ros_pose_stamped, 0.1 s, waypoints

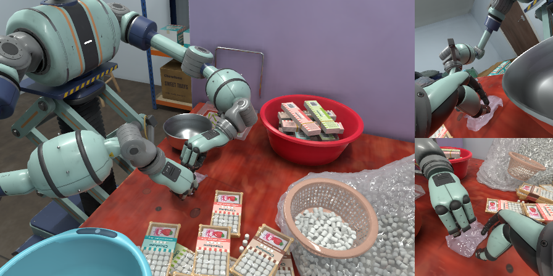R 512 -203 18, -26 39 -88, 97 8 -25, 20, tips 14 23 126, 20 73 125, 7 44 70, -10 41 62. L 510 -141 26, -23 -36 -90, 49 76 -43, 0, tips 15 -36 125, 21 -48 121, 6 -44 74, -10 -41 66. Camera 816 -736 575, -32 77 -55, 92 39 0
right_pose: {position: {x: 0.5122, y: -0.2025, z: 0.0182}, orientation: {x: -0.676, y: -0.696, z: -0.051, w: 0.236}}
right_gripper: {position: 0.0200}
right_thumb: {thumb_x: 0.0144, thumb_y: 0.0232, thumb_z: 0.1255}
right_index: {index_x: 0.0204, index_y: 0.0726, index_z: 0.1247}
right_middle: {middle_x: 0.0066, middle_y: 0.0438, middle_z: 0.0697}
right_ring: {ring_x: -0.0100, ring_y: 0.0405, ring_z: 0.0621}
left_pose: {position: {x: 0.5098, y: -0.1410, z: 0.0261}, orientation: {x: -0.274, y: -0.936, z: 0.211, w: 0.062}}
left_gripper: {position: 0.0000}
left_thumb: {thumb_x: 0.0151, thumb_y: -0.0360, thumb_z: 0.1249}
left_index: {index_x: 0.0211, index_y: -0.0478, index_z: 0.1207}
left_middle: {middle_x: 0.0062, middle_y: -0.0440, middle_z: 0.0739}
left_ring: {ring_x: -0.0104, ring_y: -0.0406, ring_z: 0.0656}

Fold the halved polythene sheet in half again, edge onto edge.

right_pose: {position: {x: 0.5113, y: -0.2037, z: 0.0136}, orientation: {x: -0.682, y: -0.690, z: -0.049, w: 0.238}}
right_gripper: {position: 0.0225}
right_thumb: {thumb_x: 0.0141, thumb_y: 0.0234, thumb_z: 0.1257}
right_index: {index_x: 0.0209, index_y: 0.0791, index_z: 0.1248}
right_middle: {middle_x: 0.0065, middle_y: 0.0437, middle_z: 0.0680}
right_ring: {ring_x: -0.0100, ring_y: 0.0405, ring_z: 0.0622}
left_pose: {position: {x: 0.5067, y: -0.1328, z: 0.0253}, orientation: {x: -0.290, y: -0.932, z: 0.208, w: 0.068}}
left_thumb: {thumb_x: 0.0161, thumb_y: -0.0386, thumb_z: 0.1242}
left_index: {index_x: 0.0208, index_y: -0.0456, index_z: 0.1196}
left_middle: {middle_x: 0.0062, middle_y: -0.0439, middle_z: 0.0739}
left_ring: {ring_x: -0.0104, ring_y: -0.0406, ring_z: 0.0657}
